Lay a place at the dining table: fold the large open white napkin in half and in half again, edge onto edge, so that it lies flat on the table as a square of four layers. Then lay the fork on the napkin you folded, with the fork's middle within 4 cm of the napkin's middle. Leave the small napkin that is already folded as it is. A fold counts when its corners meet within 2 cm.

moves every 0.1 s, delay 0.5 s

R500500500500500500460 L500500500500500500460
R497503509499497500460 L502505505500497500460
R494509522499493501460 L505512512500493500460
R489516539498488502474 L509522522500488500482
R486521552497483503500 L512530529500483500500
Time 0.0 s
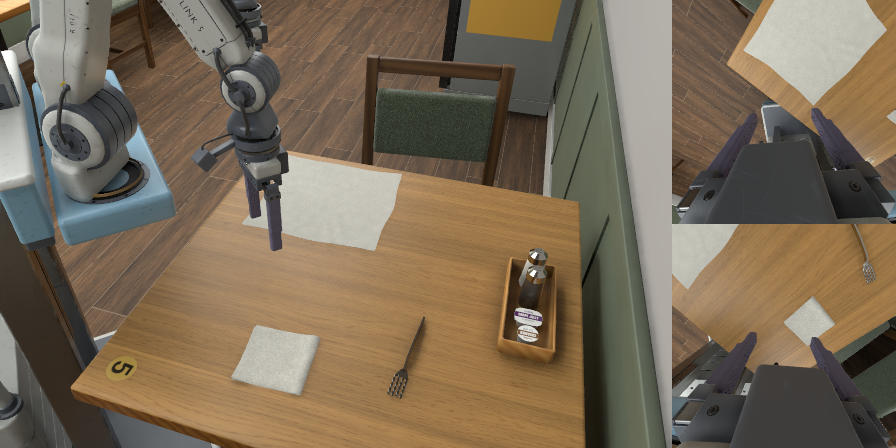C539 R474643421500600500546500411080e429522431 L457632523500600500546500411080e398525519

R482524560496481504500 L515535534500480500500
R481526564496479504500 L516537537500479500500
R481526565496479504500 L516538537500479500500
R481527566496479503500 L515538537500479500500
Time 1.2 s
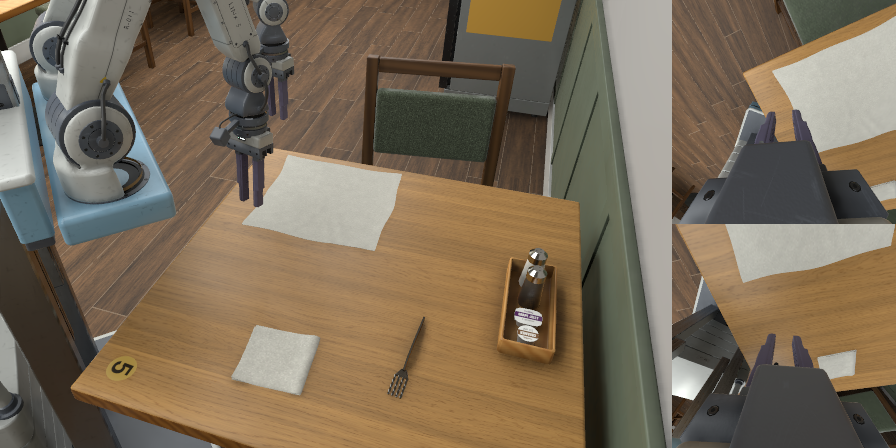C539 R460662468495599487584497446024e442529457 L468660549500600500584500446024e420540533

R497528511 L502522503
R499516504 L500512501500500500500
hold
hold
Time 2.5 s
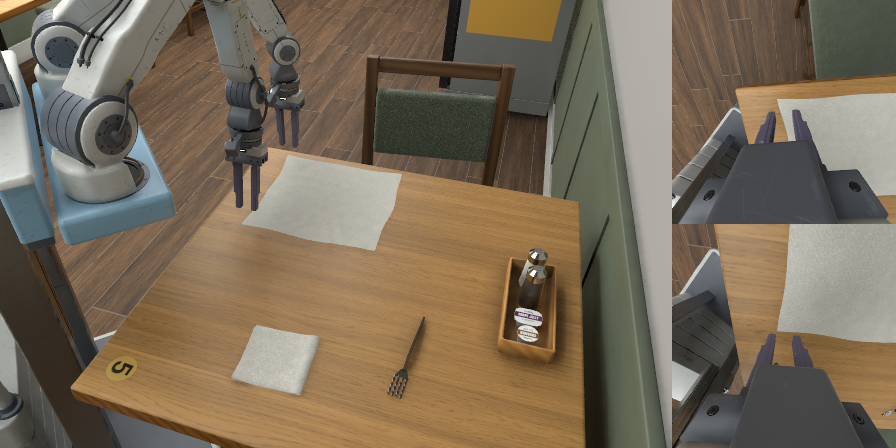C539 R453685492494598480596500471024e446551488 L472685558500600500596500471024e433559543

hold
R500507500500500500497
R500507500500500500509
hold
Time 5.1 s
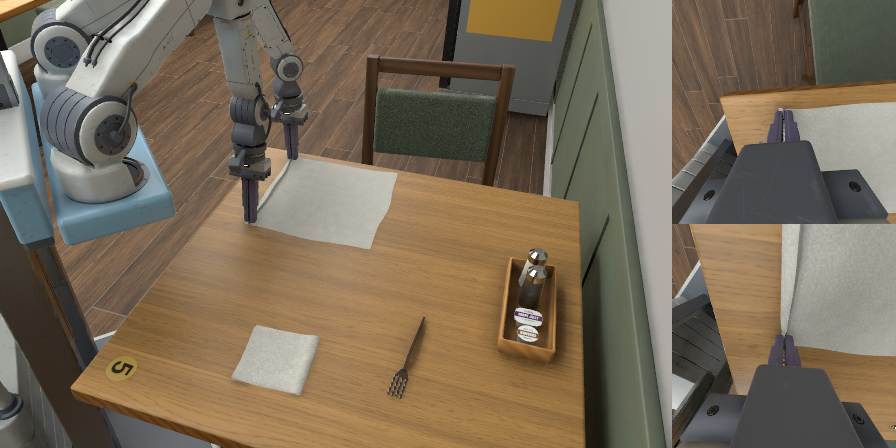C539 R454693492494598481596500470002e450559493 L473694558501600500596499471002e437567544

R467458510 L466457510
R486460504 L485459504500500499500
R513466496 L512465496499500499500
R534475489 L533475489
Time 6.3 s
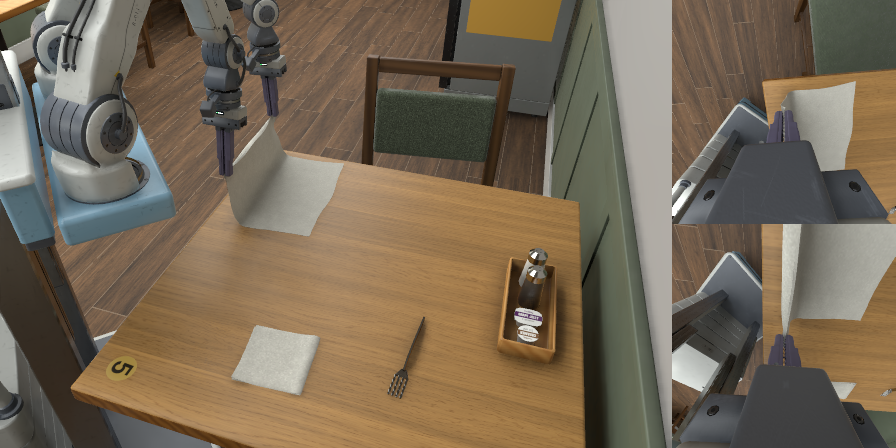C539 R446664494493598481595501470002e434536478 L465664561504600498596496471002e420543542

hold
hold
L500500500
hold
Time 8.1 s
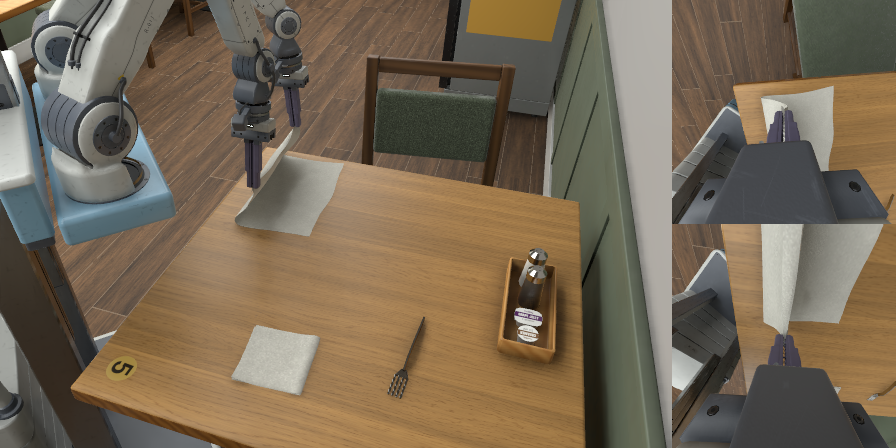C539 R462672490494598480596501472002e448544479 L480672556508600498596492472002e431555541

R521523494 L520522495500499497500
R512513496 L512513497
R506506498
hold
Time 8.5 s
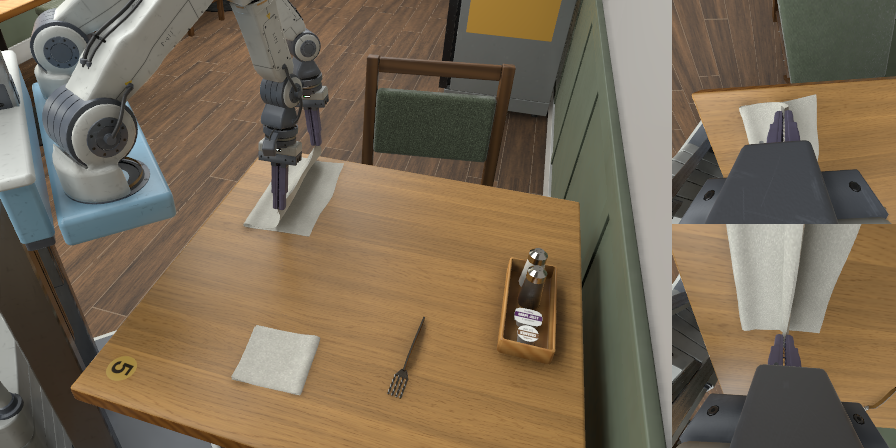C539 R473682487494598480596500474002e457552481 L491683553510599497596489474002e437565540

L500500500
hold
R500500500500500500540 L500500500500500500540
R500500500500500500540 L500500500500500500540
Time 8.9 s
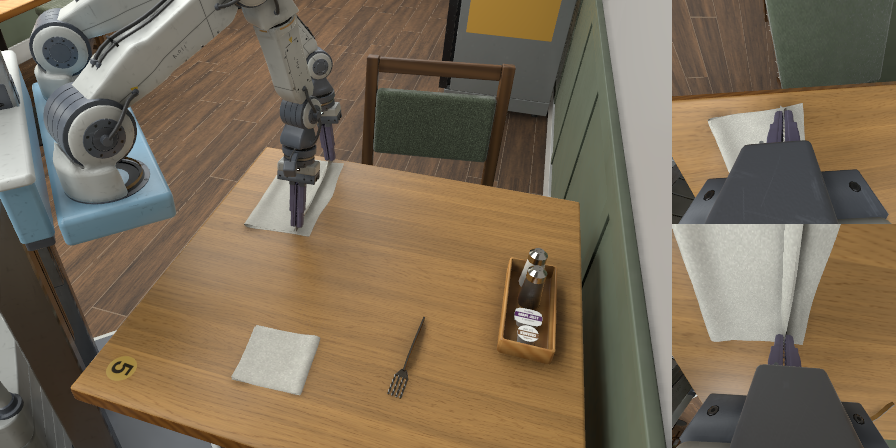C539 R481692485494598480597501474002e465561480 L499691551514599497596486475002e442574539

R500500500500500500539 L499500500500500500536
hold
hold
hold
L501500500
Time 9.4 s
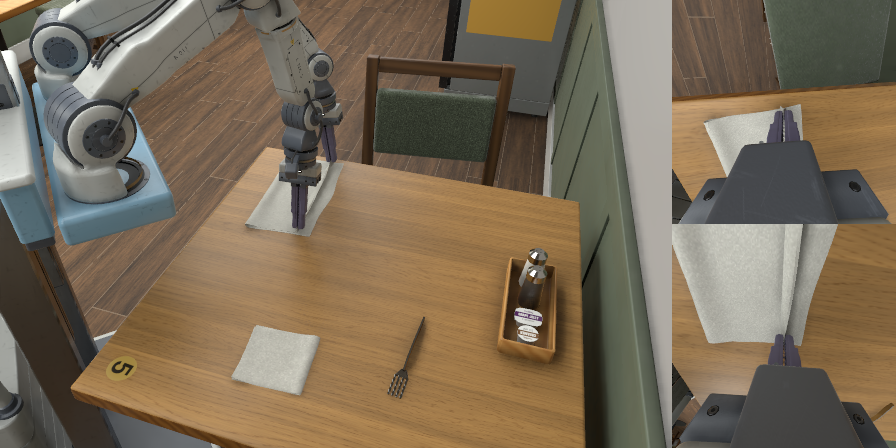C539 R482692484494598480597500474022e465561480 L499691551514599497596486475025e442574539

R504500499 L505500499
R511501496 L512500498
R523501491 L524500496
R532501487 L534500494
R533502488 L534501493
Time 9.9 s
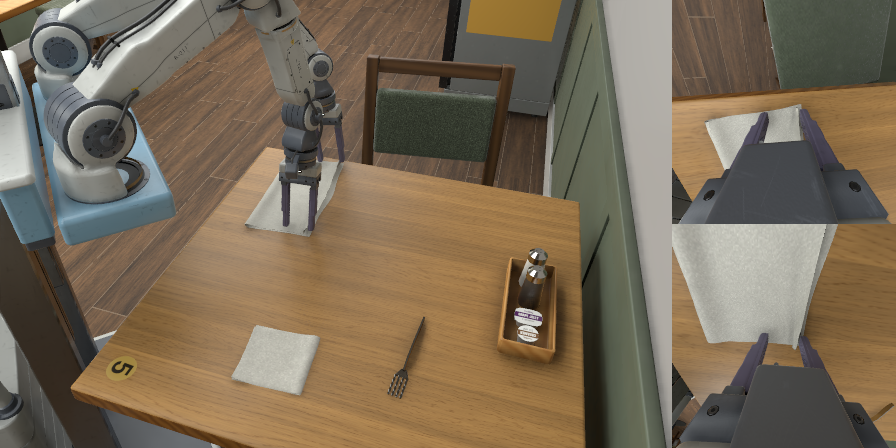C539 R482692485494598480597500474046e465561480 L499691551514599497596486475046e442574539

R526504491 L526503494
R515506496 L515505496
hold
R502489503 L500491500500501500500
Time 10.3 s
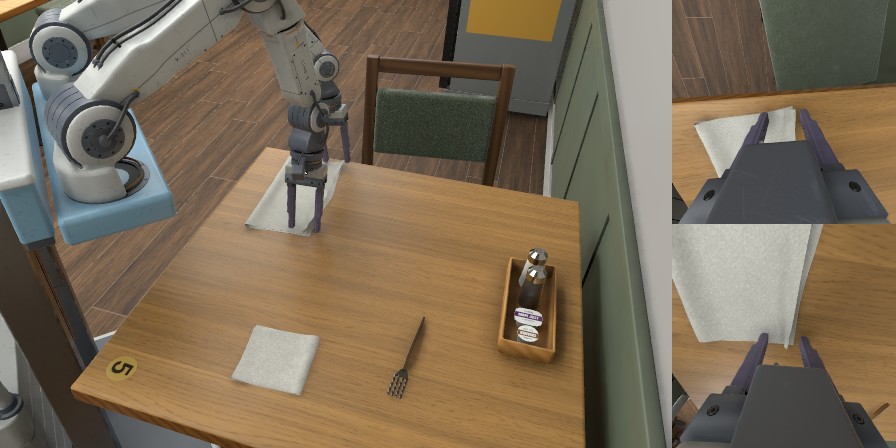C539 R486692483494598480597500474046e467562479 L504691551514599497596486475046e443577539

R501474507 L495477501501505499500
R500472507 L487470503503516497500
R500482507500501499500 L479474504506527495500
R501491521500511498500 L473485505508536493500
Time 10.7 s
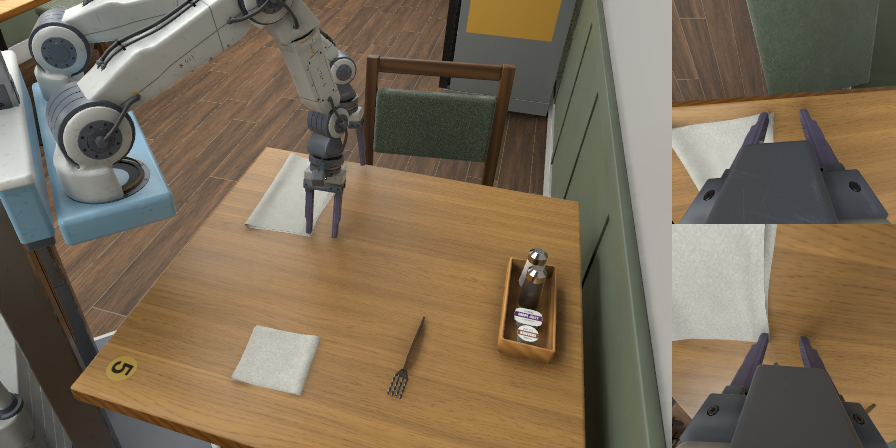C539 R495693480494598480597501474046e471565475 L512693549514599497596486475046e446585537

R503491540501523497500 L469492505509539493500
R504491555502534496500 L466496506509540493500
R505494558503539495500 L466498506509539493500
R504497552503538495500 L470499506508535493500
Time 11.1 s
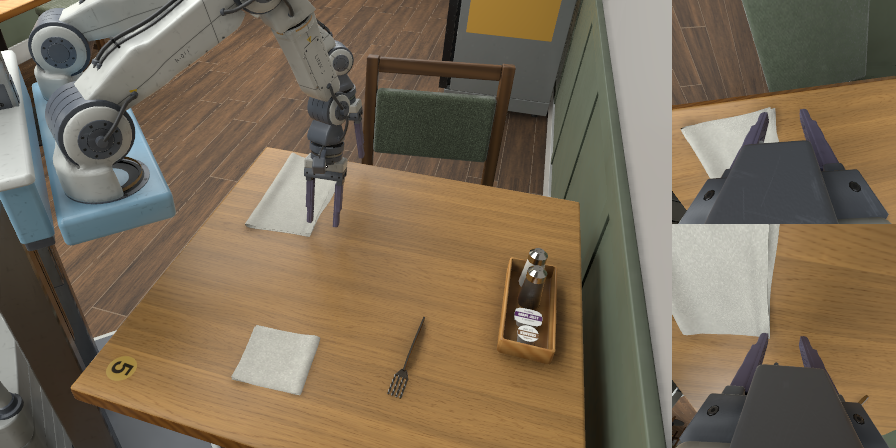C539 R495686482495598480597500474046e469560475 L509685549516599498590484460046e443576537

R504498546503533496500 L474499505508531494500
R503499540503530496500 L477499504507528495500
R503499538503527496500 L478499504506526496500
R502499536503526496500 L479500504506525496500
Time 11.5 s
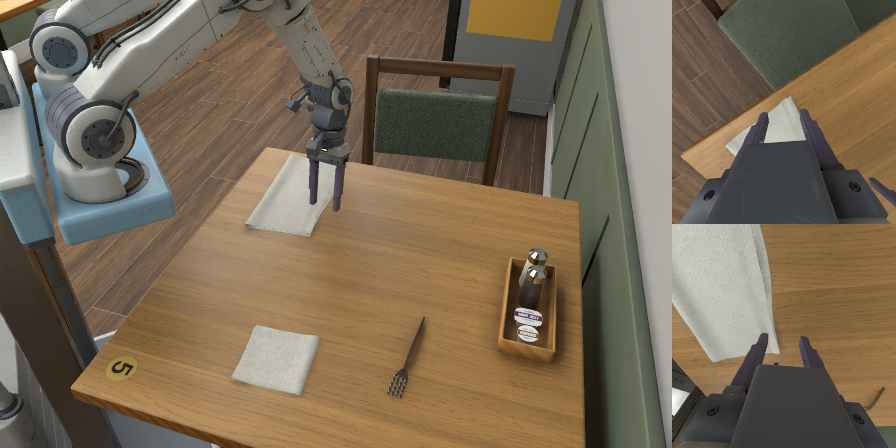C539 R496684495493598483586497449046e467561478 L500683551523597499566484427046e439567538

R503499536502526497500 L480500504506524496500
R503499537502527497500 L480499503506525495500
R504499539502528497500 L479499504506526495500
R504499541503529496500 L478499504506527495500
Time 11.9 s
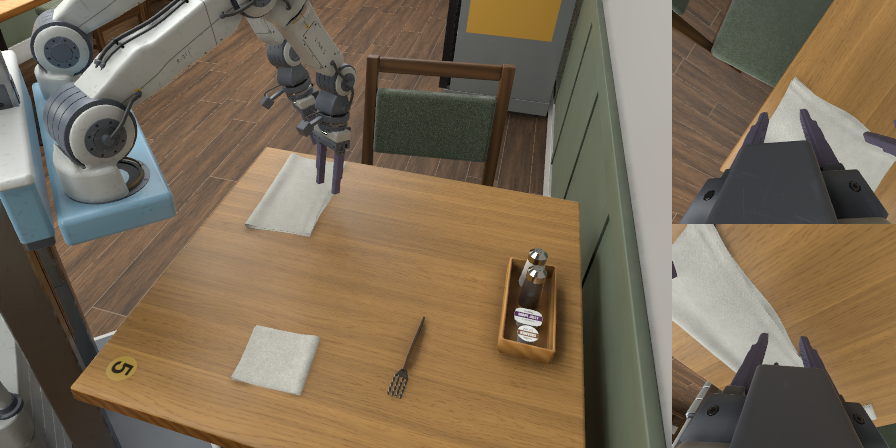C539 R497683513493599490556495417046e465566485 L489682552530595497530488405046e434559541

R504499545503533495500 L479499504505524496500
R504499550503536495500 L479500503505520496500
R503498548503533496500 L485500503503513497500
R503498541502525497500 L491500501
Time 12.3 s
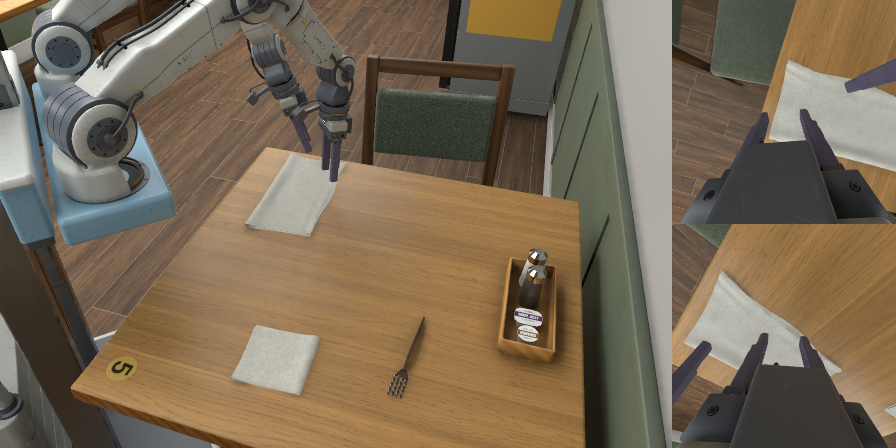C539 R498683524494600493531496405046e464569488 L483682554533594495506493400046e432557543

R502499527502515498500
R501500515
hold
hold
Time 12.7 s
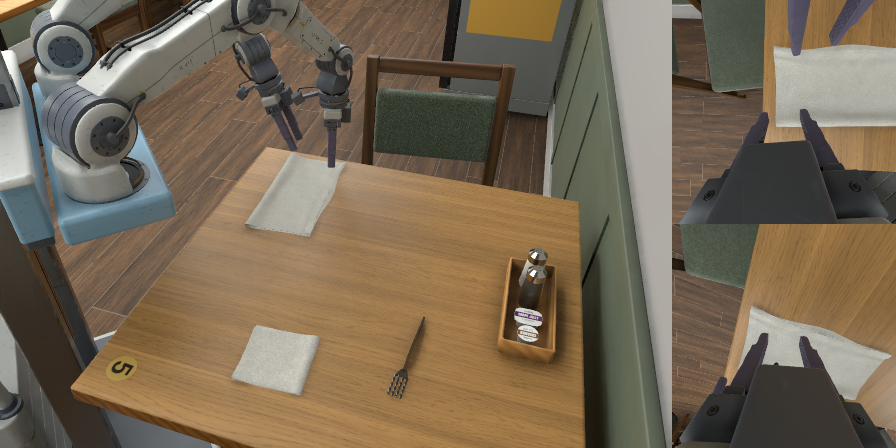C539 R499682542498600498488498401046e461578495 L475682555536593491477500403046e428555548

hold
R501508499 L500508500
R501517499 L501516500
R501526499 L501525500
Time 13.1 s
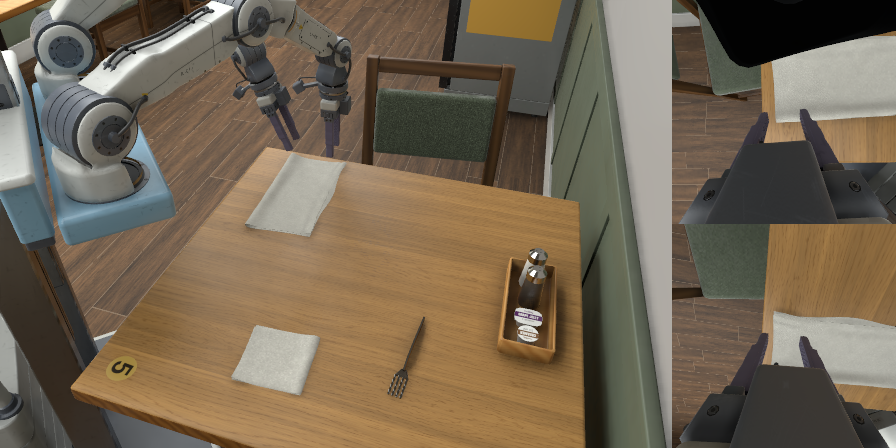C539 R500682549500600500475500403046e460583498 L475682555537593491475500403046e427555549

R501529499 L501527500
R501527499 L501525499
R502522499 L501520500
R501514499 L501512500
L500506500
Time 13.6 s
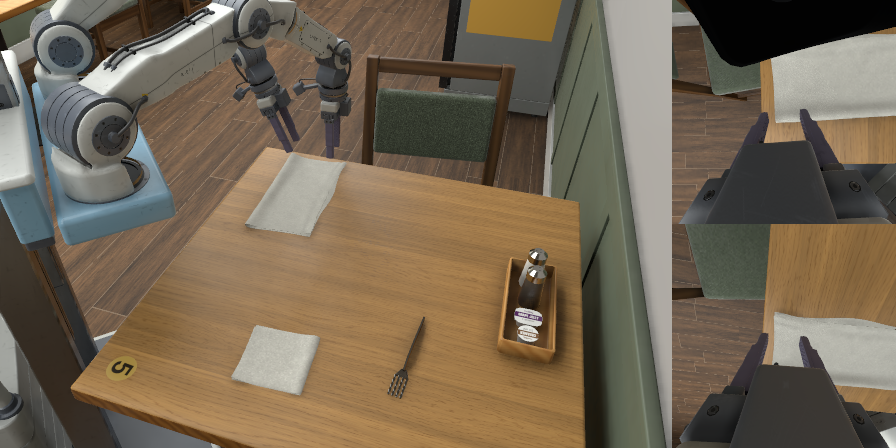C539 R500685549500600500475500403046e460586498 L475685555537593491475500403046e430558550

hold
hold
hold
R500504499500500500460 L500504500501501501460
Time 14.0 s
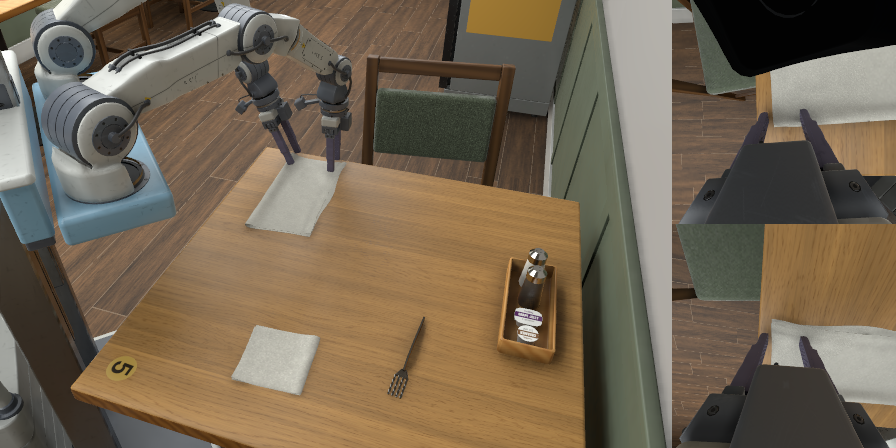C539 R500693548500600500475500403046e461592499 L475693555537593491475500403046e432564551

R500504499500500500460 L500504500501501501460
R500504500500500500460 L500504501501500501468
hold
hold
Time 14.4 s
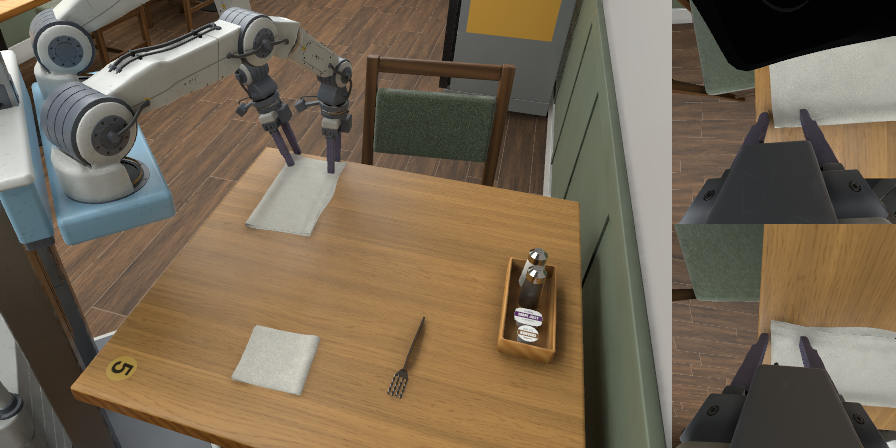C539 R500694548500600500475500403046e461593499 L475693555537592490475500403046e433564551

hold
R500503500 L499502501
R500500500 L499499501
R499492498 L499493499
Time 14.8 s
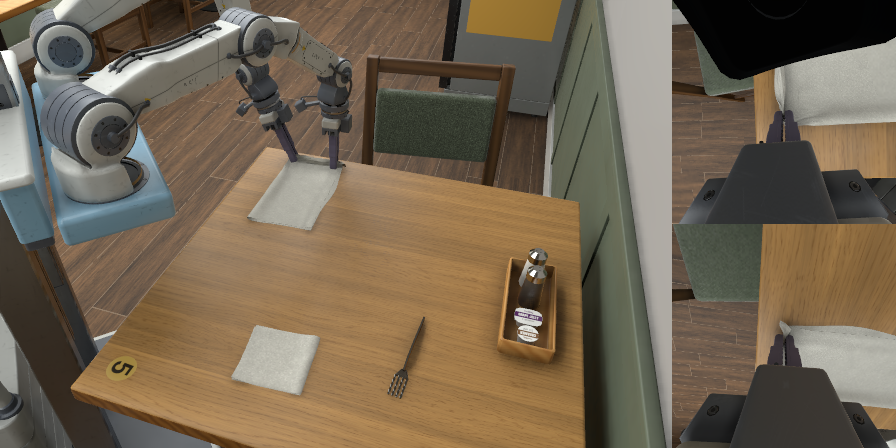C539 R500694548500600500474499403003e461593499 L475693555537592490475500403003e433564551

R498481494 L498483494
R497469486 L496472487499500500500
R495462477499500500500 L493465478
R494467477 L493469478498500500500
R495479484 L495480484
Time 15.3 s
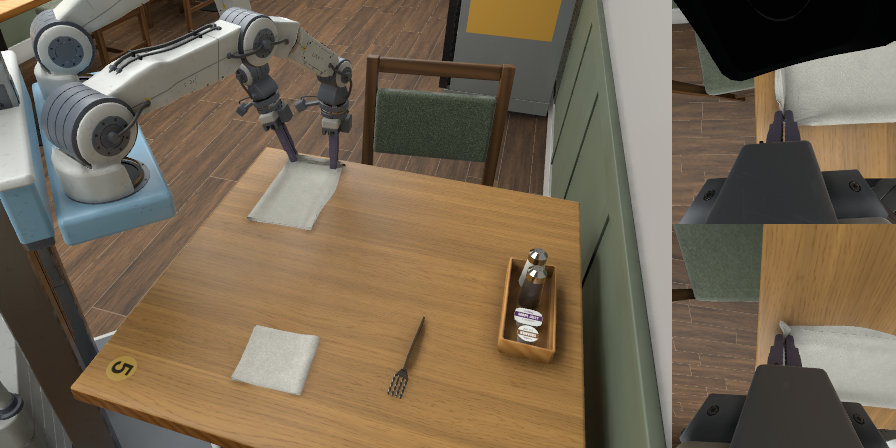C539 R500693548500600500475500403003e461592499 L475693555536593491475500403003e432564551

hold
hold
R500500500499500500500
hold
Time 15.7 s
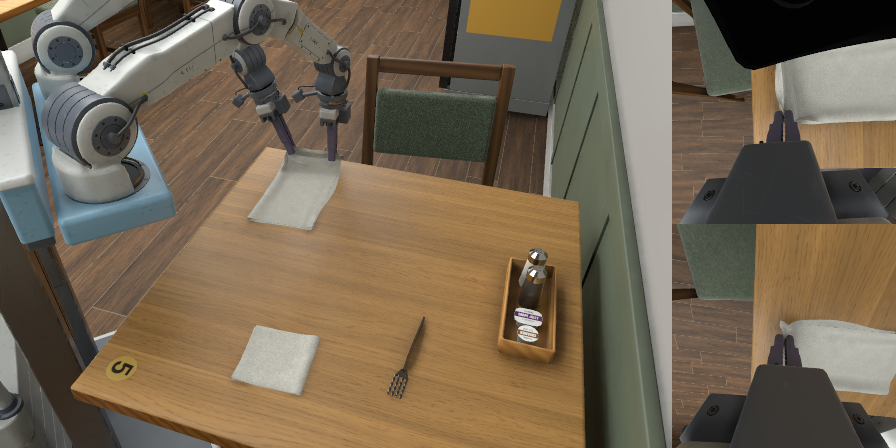C539 R499684543500600500474500403003e461582497 L474684550537592490475499403003e430557547

hold
hold
R498489492499500500500 L497489492499500499500
R496477484498500501500 L495478484498500499500
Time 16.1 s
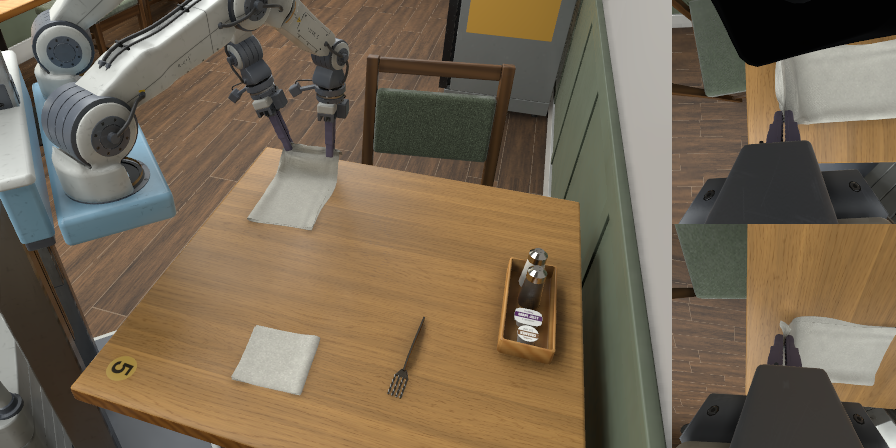C539 R498680540500600499475499403003e460575495 L473680547537592489475498403003e428552544

R493466473497500501500 L492467473496500499500
R490465465496500501500 L490466465495500499500
R488473456496500501500 L487473457495500499500
R486483450496500501500 L485482451495500499500
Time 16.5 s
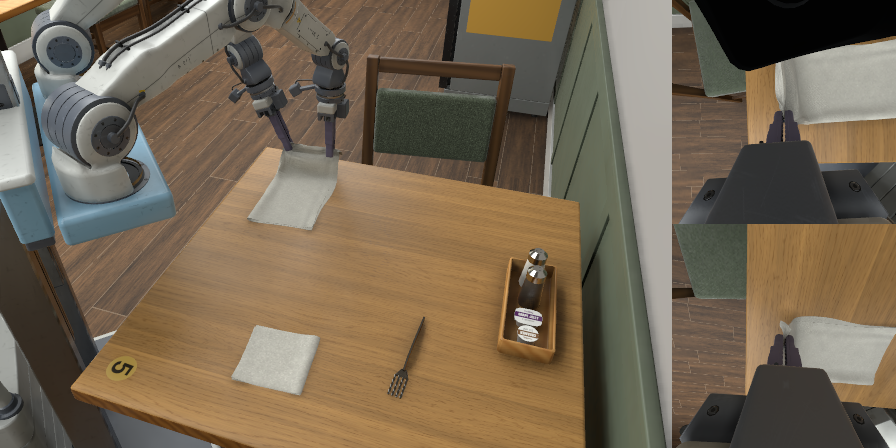C539 R498680540500600498475498403003e460575495 L473680547537592489475498403003e428552544

R486500449495500501500 L485498449495500499500
R486514450495500501500 L486512451495500499500
R487528455495500501500 L487526455495500499500
R489537460496500501500 L488535460495500499500
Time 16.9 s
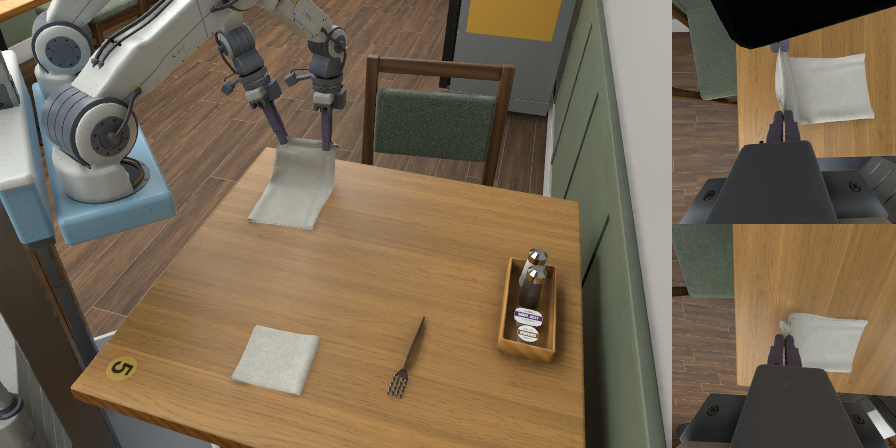C539 R496670531499600495475495403003e458565491 L471670538538591485475495403003e423545539

R490542465496500501500 L489539464495500499500
R491542469496500501500 L490540468496500498500
R492536473496500501500 L492534473496500499500
R494528479497500501500 L493527479497500499500
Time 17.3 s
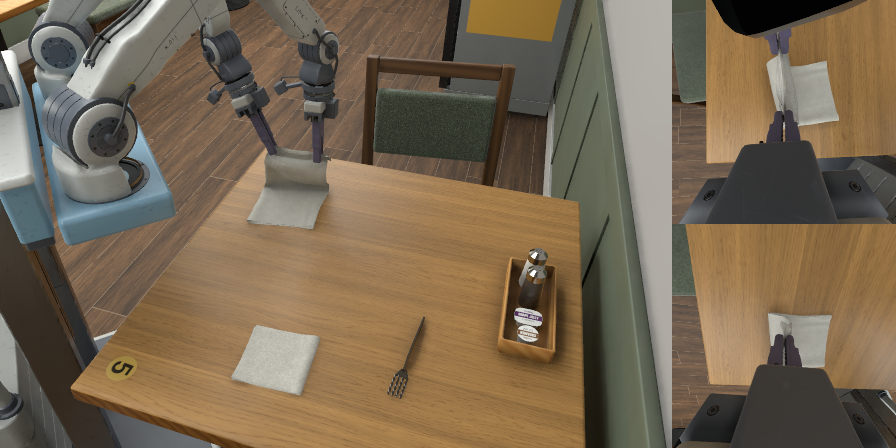C539 R491670514498599490475490404003e456555484 L466670521539590480475489404003e421541530

R496517487 L496516487
hold
hold
hold
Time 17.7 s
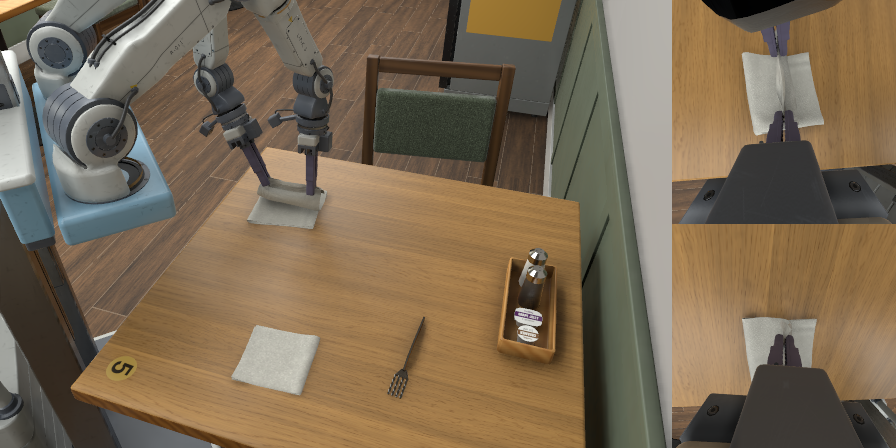C539 R488684502496599485475485404003e460559484 L463683508541588475475485404003e432551525

R502488506 L501488505
R504476513 L503477511
R507463522 L505466519
R508460528 L506464525
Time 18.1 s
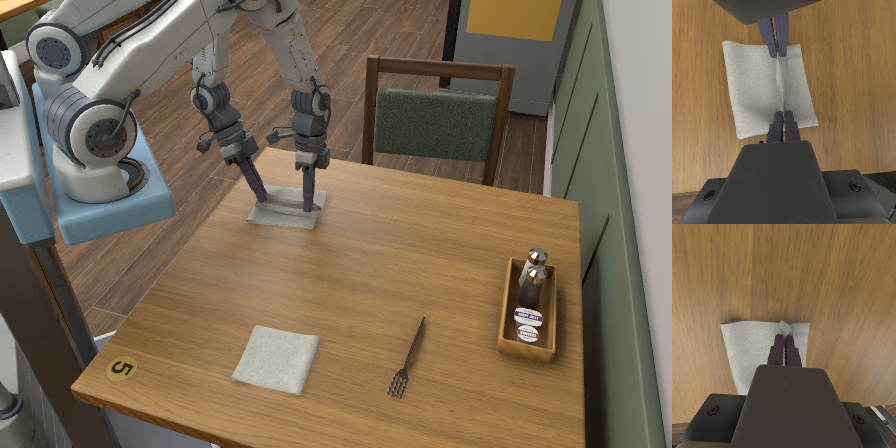C539 R486690497496599483475483405003e463563484 L461688504541587473475483405003e438559521

R509463535 L508467532
R510469539 L509472537
R511478539 L510481538
R510486535 L509488534
R506493523 L506494522
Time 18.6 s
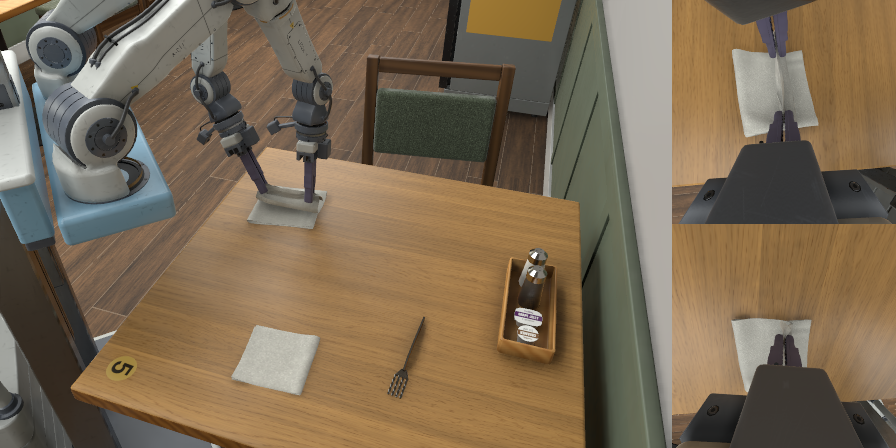C539 R488682502496599483475483405003e460558484 L463680508541587473475483405003e431550526

R503497512 L502497511
hold
hold
hold
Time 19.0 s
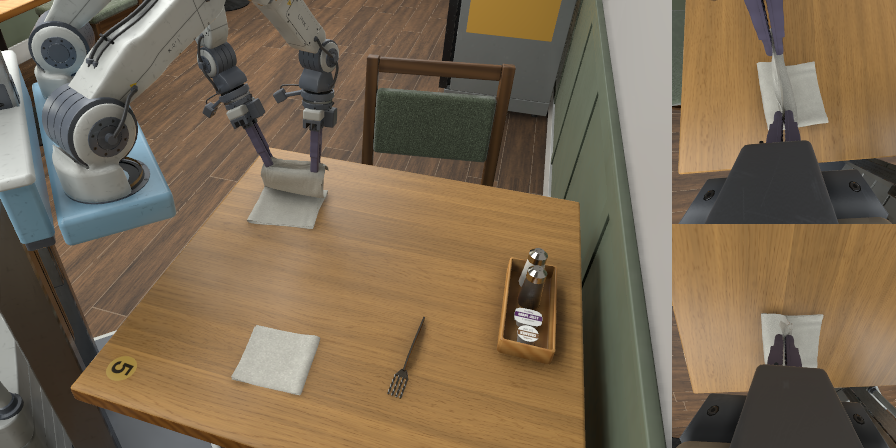C539 R491672513495598483475483405003e458558486 L465672519541587473475483405003e425544532

hold
hold
hold
hold
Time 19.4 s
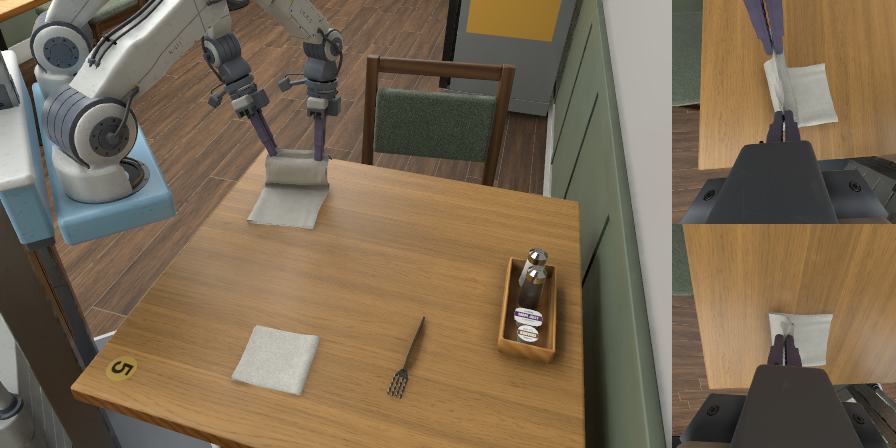C539 R492670519495599483475483405003e457560488 L467670524541587473475483405003e423544536

R499510494 L499510496
R498520489 L497519491
R496531483 L496529485
R495534481 L495531482
R494534478 L494531478
R494532476 L493529477
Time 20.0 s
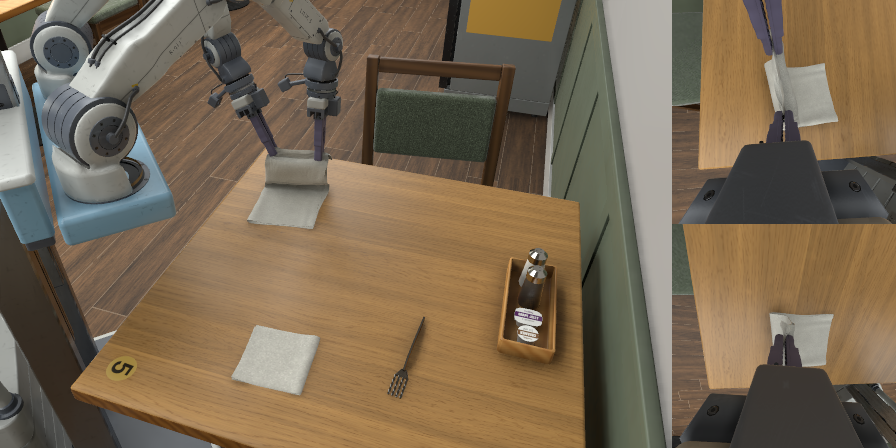C539 R492670520495599483475483405003e457560488 L467670524541587473475483405003e423544536

R494526477 L493523478
R495520481 L494517481
R497511488 L496510488
hold
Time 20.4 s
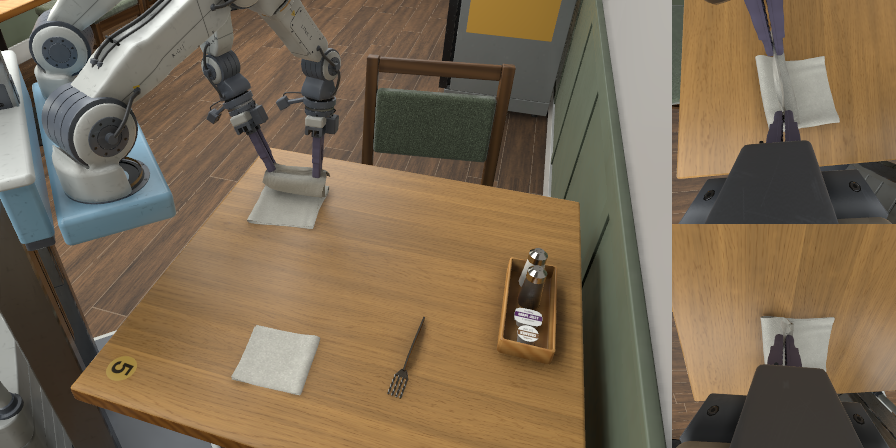C539 R490682513495598483475483405003e460564488 L465681518541587473475483405003e431552533

R500501499
hold
hold
R500500500500500500540 L500500500500500500540
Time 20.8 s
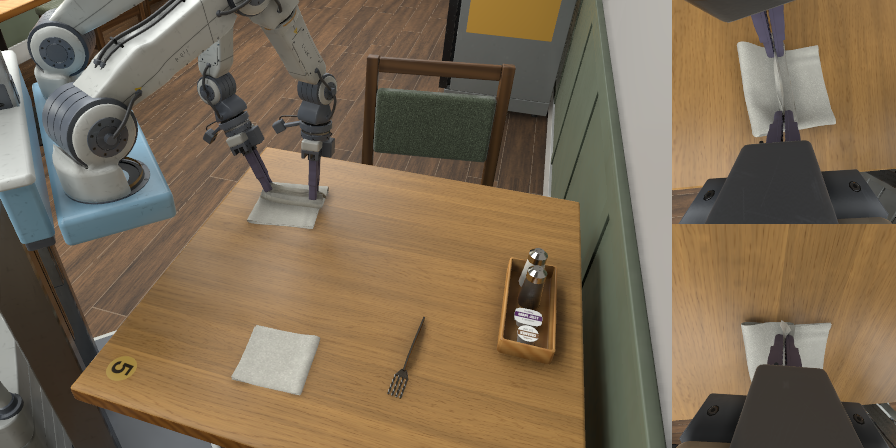C539 R489689507495599483475483405003e462566488 L463687512541587473475483405003e436558529

R500500500500500500540 L500500500500500500540
R500500500500500500540 L500499500500500500539
R500500500500500500511 L500499500
hold
L500500500
R499499497 L499500497
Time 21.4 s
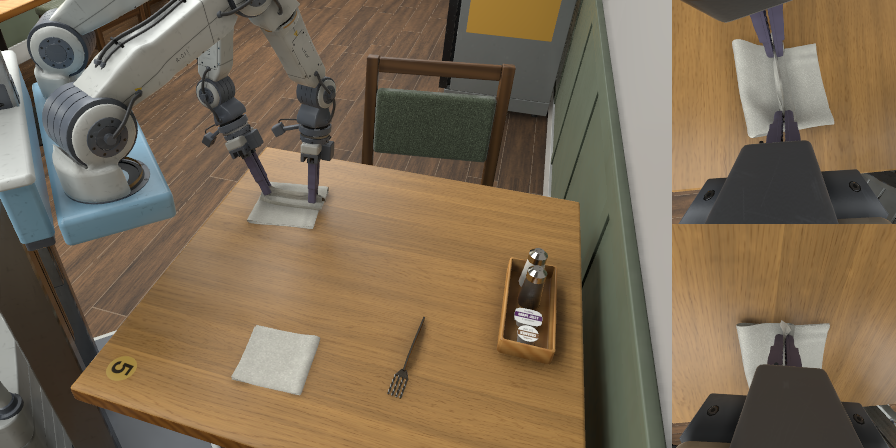C539 R489690506495599483475483405008e462566487 L463688511541587473475483405011e437559528

R498499493 L498500493499500500500
R497500483 L495501484498500501500
R495502472 L491502473496500503500
R494503463 L488503463495500504500
R493502459 L486501459495500504500
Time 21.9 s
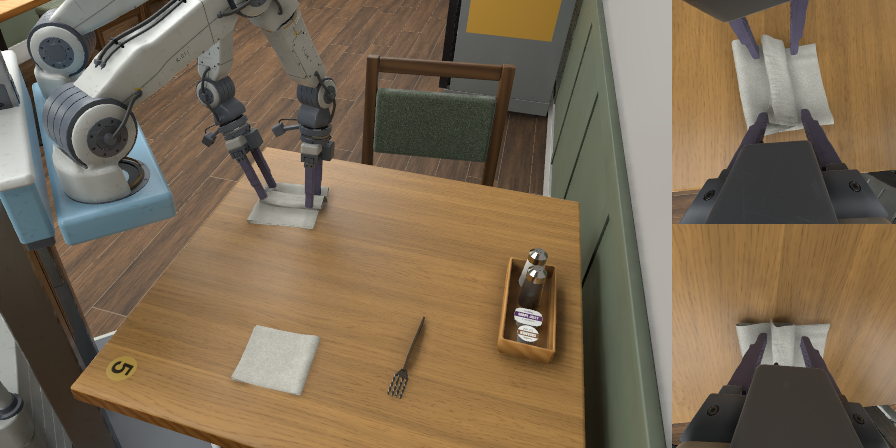C539 R489690506495599484475483405050e463566487 L463688511541587473475483405050e437559528

R493501459 L486500458495500504500
R493500460 L486499458495500504500
R494501464 L487500462495500503500
R494503471 L490502470497500502500
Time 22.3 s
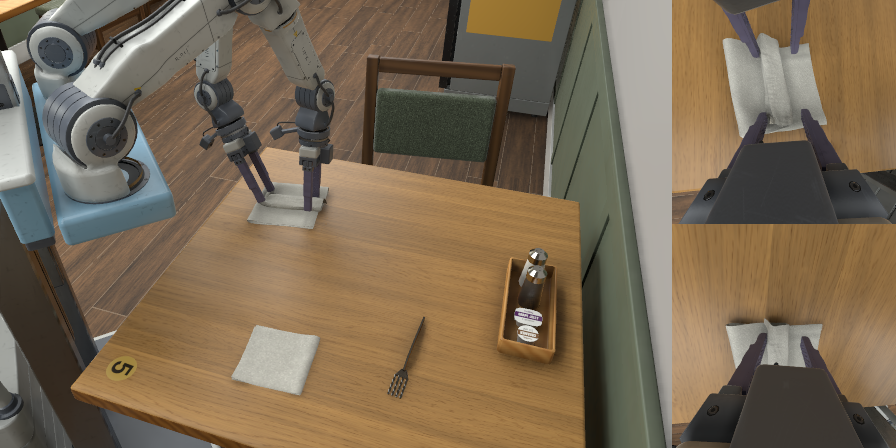C539 R488690500495599484475483405050e464563484 L461689505540587471475480405050e438560522

R495505481 L493505480
R497507490 L497507489
R499500497 L499501496
R500488499 L500488500
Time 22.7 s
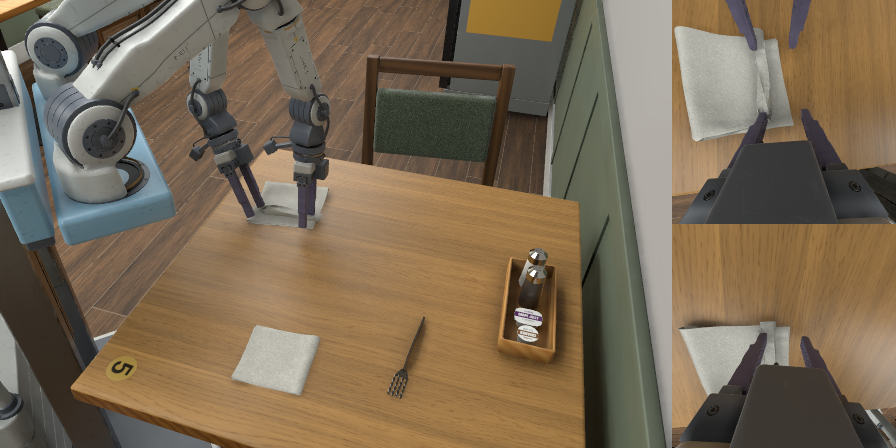C539 R486691487495599484475483405050e466560479 L457689492536587467476474406050e438560514

R500476500 L500475501
R500467500 L500466500
R500470500 L500470500
R500481500 L500481500
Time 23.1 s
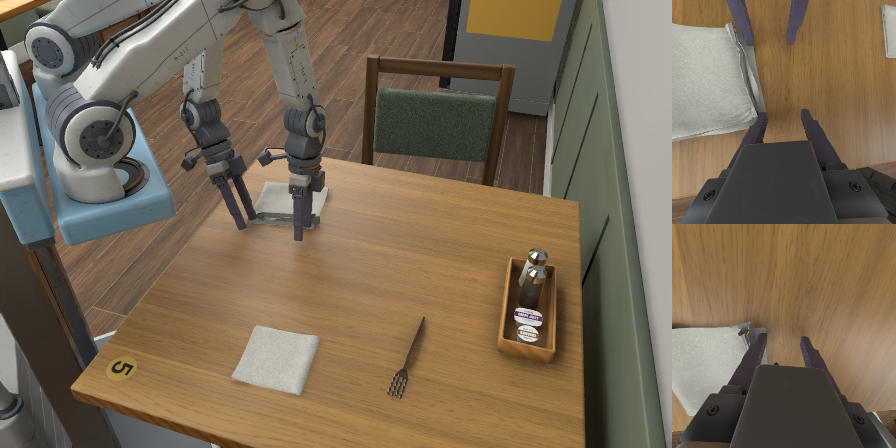C539 R484692479496599484475483405050e468560476 L454690484535587464477471407050e438561506

hold
hold
hold
R500500508499487503500
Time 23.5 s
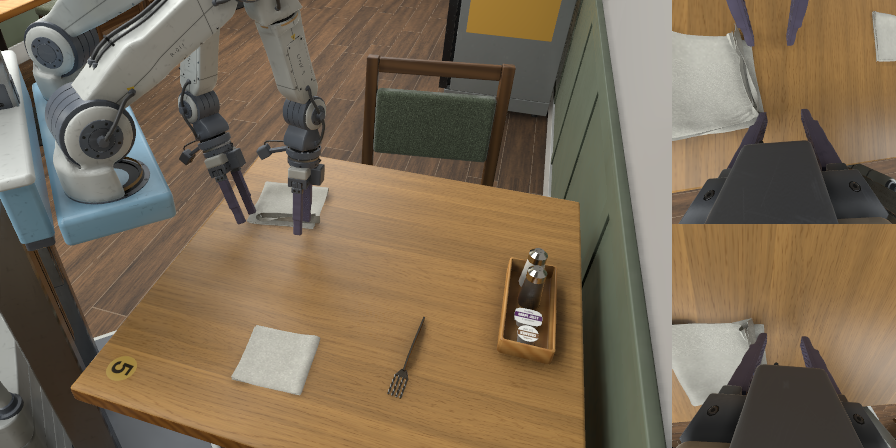C539 R484684479496599484475483405050e464552473 L454682484535587464477471407050e432552507

R501500516499474507500
R501500524499460511500
R501500528499453513500
R501500531499449514500
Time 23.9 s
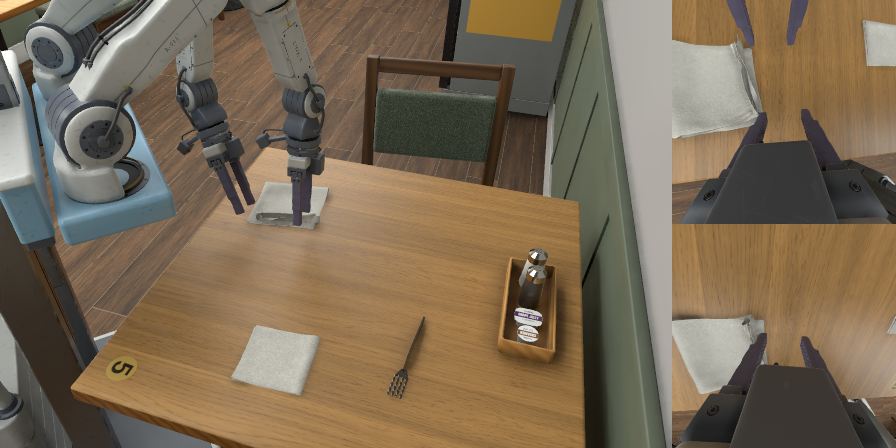C539 R484681479495599484475483405050e463551472 L454679484535587464477471407050e431550507

R501501532498448514500
R502501532499447514500
R502502531499447514500
R502507528499447514500
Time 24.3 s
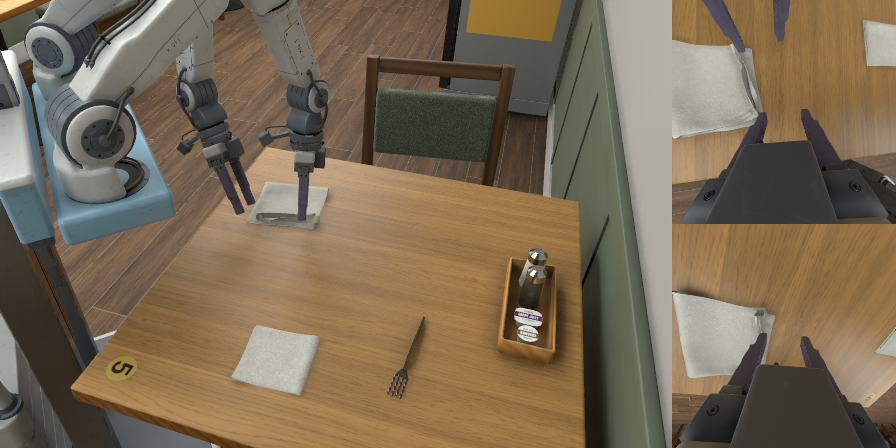C539 R484681484493598481507481402050e462553475 L454679484535587464477471407050e431550507

R501513524499450513500
R500521517499458511500
R500525509499469508500
R499523500499482505500
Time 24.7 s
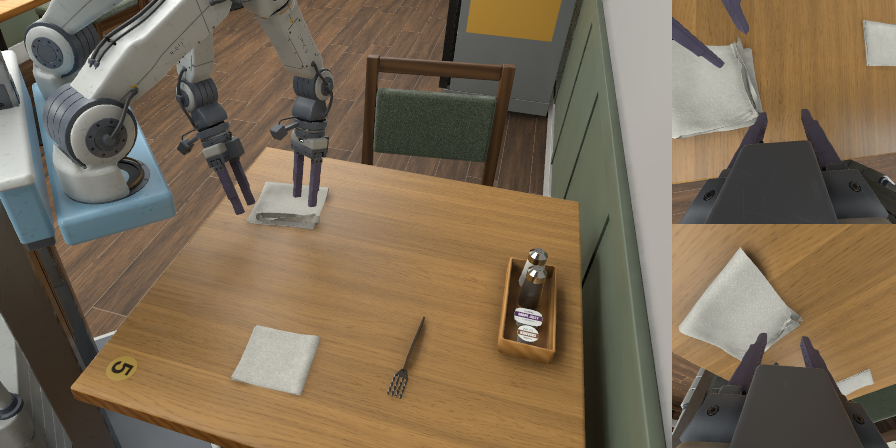C539 R485681495491596473565486426050e461559483 L454679484535587464477471407050e431550507

R498517493500492502500
R496510487
R496505483
R495502482
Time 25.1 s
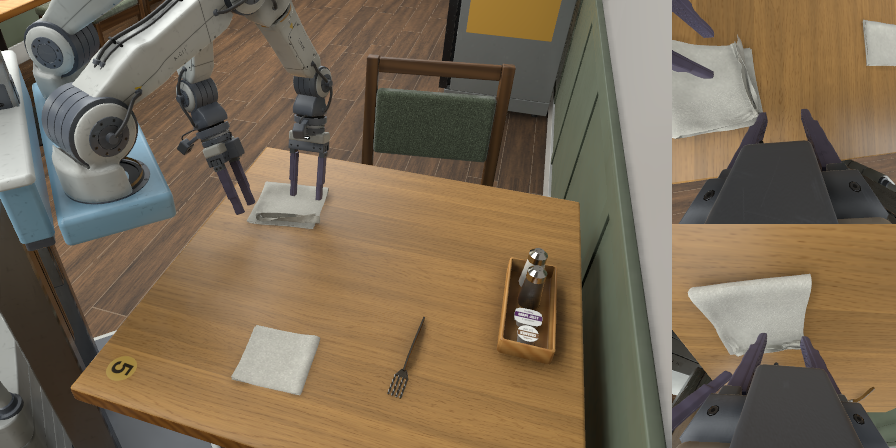C539 R485686503493594467596497472050e460566490 L454679484535587464477471407050e431550507

R495500481503500499500
R495501480508500499500
R495501480513500498500
R495502482516500497500
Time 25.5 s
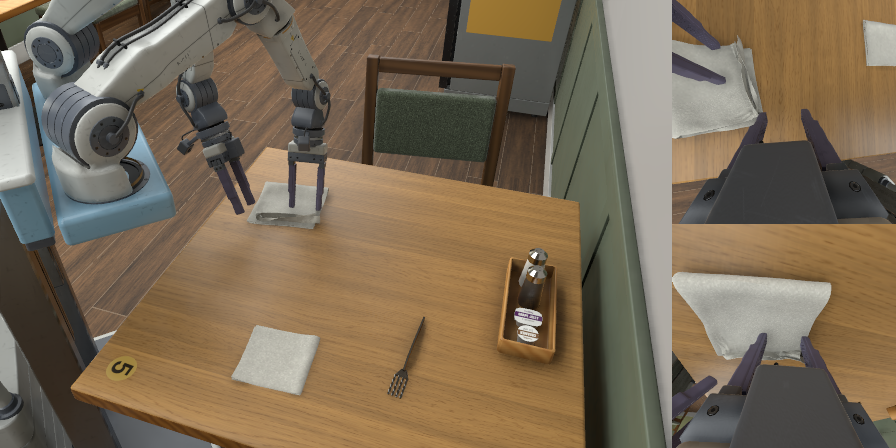C539 R484692501494594466599500483050e461571492 L454679484535587464477471407050e431550507

R495503485516501497500
R496504489514501498500
R498505493511500498500
R499505496
